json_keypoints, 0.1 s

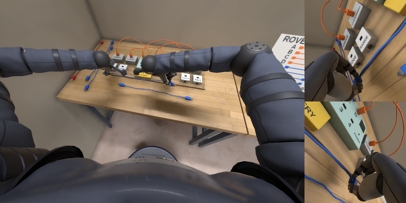R 528 -62 827, -16 -47 -87, 97 -24 -5, 2, tips 15 35 124, 17 61 125, 7 45 63, -10 42 57, -22 41 52. L 580 319 825, 3 50 -87, -99 11 3, 4, tips 15 -33 124, 16 -60 125, 6 -44 64, -10 -42 57, -22 -41 52. Base. Camera 117 5 1296, 51 4 -86, 8 -100 0
{"right": {"points": [546.6, -5.7, 931.7, 516.8, -59.1, 827.8, 538.4, -64.4, 826.8], "thumb": [15.1, 35.4, 123.8], "index": [16.7, 60.8, 125.2], "middle": [6.7, 44.5, 63.1], "ring": [-10.2, 41.6, 56.7], "little": [-21.7, 41.2, 51.5]}, "left": {"points": [576.8, 259.5, 929.3, 568.0, 320.3, 825.5, 592.0, 317.7, 824.8], "thumb": [15.2, -33.1, 123.6], "index": [15.6, -60.0, 124.8], "middle": [6.2, -44.4, 64.1], "ring": [-10.2, -42.5, 57.1], "little": [-21.8, -41.4, 52.0]}, "base": [0.0, 0.0, 0.000]}

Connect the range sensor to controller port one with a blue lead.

{"right": {"points": [548.3, -11.5, 955.0, 519.3, -47.7, 843.9, 538.6, -52.6, 842.3], "thumb": [17.0, 50.8, 118.0], "index": [18.7, 44.8, 119.1], "middle": [6.7, 44.7, 62.9], "ring": [-10.2, 43.6, 55.6], "little": [-21.7, 42.2, 50.5]}, "left": {"points": [581.3, 280.7, 952.2, 569.0, 323.6, 840.4, 588.9, 321.9, 839.3], "thumb": [15.5, -39.5, 121.8], "index": [16.9, -53.5, 123.1], "middle": [6.2, -44.3, 63.8], "ring": [-10.2, -42.8, 56.7], "little": [-21.4, -41.4, 51.9]}}
